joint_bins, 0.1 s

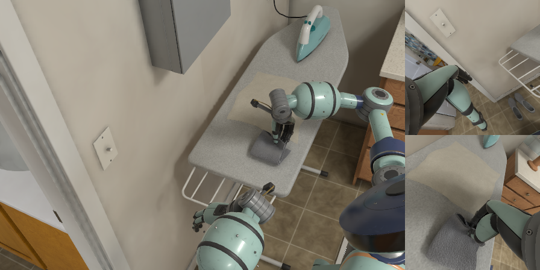R joints 70 74 -59 114 76 -115 131, 445 -417 916, 4 34 -94, -11 -93 -34, 0, tips 16 42 122, 20 57 125, 4 56 125, -12 52 122. L joints 122 32 -90 126 -95 90 -85, 427 52 1061, 0 0 -100, -100 0 0, 96, tips 15 12 123, 21 -106 124, 4 -106 125, -13 -107 122. Torso joints 303. Camera 117 577 2097, 36 -57 -74, -89 -45 -8

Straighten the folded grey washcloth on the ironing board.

128 128 128 128 129 127 130 0 128 128 128 128 128 128 128 128 128 128 128 128 128 128 128 128 128 128 128 255 128 128 128 128 128 128 128 128 128 128 128 128 128
